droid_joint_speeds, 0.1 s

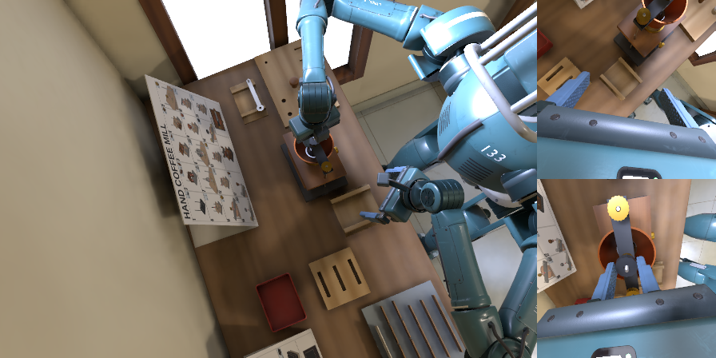R joints 93 49 -81 117 -83 99 -26, 395 -182 213, 0 0 -100, -100 -9 0, 33. L joints 99 37 -83 139 -98 73 -129, 317 17 238, 28 -41 -87, -82 -58 0, 110. Torso joints 380. Base. Camera 576 215 1241, -3 -31 -95, -93 37 -9

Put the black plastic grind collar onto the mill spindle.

[-0.04, 0.01, -0.02, 0.02, -0.05, -0.04, 0.00, 0.76, 0.00, 0.00, 0.00, 0.00, 0.00, 0.00, 0.00, 0.00, 0.000, 0.000, 0.000, 0.00]
